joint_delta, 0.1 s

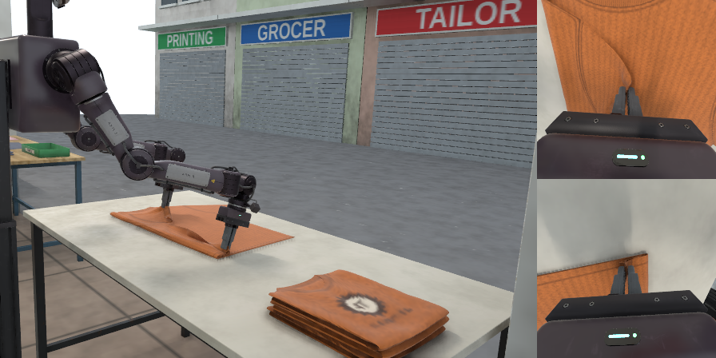R joints 26 13 19 53 -33 -100 -84, 479 -398 31, -32 -1 -95, -94 -7 32, 5. L joints 35 -7 -5 45 -3 -94 -74, 563 120 49, -23 -1 -97, 97 7 -23, 4. Torso joints 860. Base. Camera -454 -1584 524, 67 72 -18, 74 -68 5

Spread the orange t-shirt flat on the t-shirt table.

R516507480467510509502502 L547498506403501545497502
